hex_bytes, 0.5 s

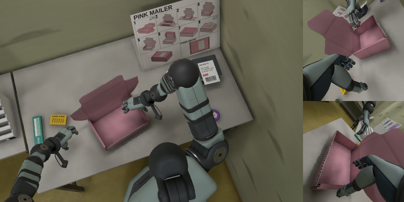R -67 1236 382, -1 100 0, -100 -1 -5, 81, tips 13 -8 104, 17 85 105, 3 87 106, -11 87 102. L -339 1237 249, 4 100 0, -42 1 -91, 61, tips 13 -3 104, 18 -76 105, 3 -76 105, -10 -76 102. Base. Camera 2143, 0 95 33, 100 0 0

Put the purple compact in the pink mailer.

6B45217F87F980294600080080080080080080080080080080080080057895280681E83139F3DD800800800800800800800800800800800800800800800
